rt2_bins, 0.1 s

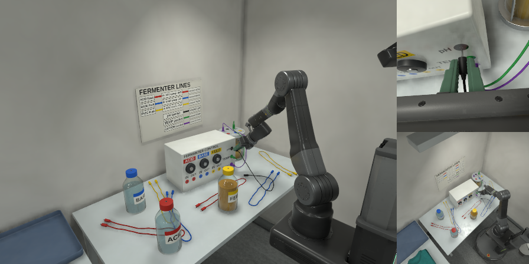R 612 -210 944, 72 10 -68, -12 -96 -26, 12. Base. Camera -224 863 1537, 70 -64 -33, -68 -73 -3

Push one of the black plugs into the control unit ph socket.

0 128 128 128 128 128 128 254 128 128 128
